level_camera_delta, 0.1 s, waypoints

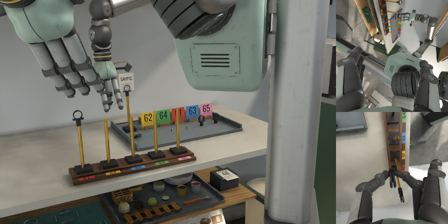R -218 286 1168, 3 100 -4, 40 -5 -92, 11, tips 0 -15 145, 23 90 140, 0 13 147, -23 83 143. L -133 32 531, 18 47 86, -9 -87 49, 126, tips 0 76 145, 23 -74 147, 0 -74 147, -23 -74 147. Base. Camera 527, -1 27 96, 100 3 0

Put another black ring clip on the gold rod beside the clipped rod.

R495501472504498503489t500505498i500502498m500491496r500500500 L500500500499500500500i500500500m500500500r500500500 B500501500
